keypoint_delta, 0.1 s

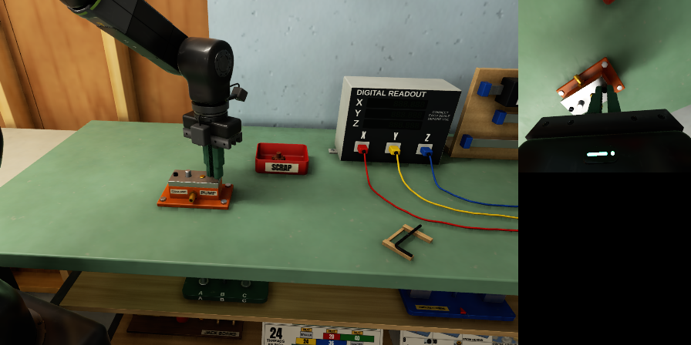R -86 348 620, 1 100 1, 86 0 -52, 9. Camera 415, 1 49 87, 100 -2 0

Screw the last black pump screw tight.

R500500501509499502491499494
